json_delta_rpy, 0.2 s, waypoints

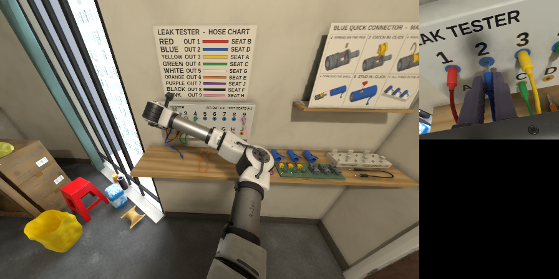R 907 134 1074, 86 -9 -51, -11 -99 0, 12. Base. Camera 259 -5 1367, 84 -5 -54, -6 -100 0

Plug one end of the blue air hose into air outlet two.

{"arm": {"position": {"x": 16.9, "y": -2.9, "z": 0.0}, "rotation": {"roll": -0.1, "pitch": -0.1, "yaw": -0.2}, "grip": 0.00}, "base": {"forward": 0.1, "left": 0.0, "turn_left": 0.0}}
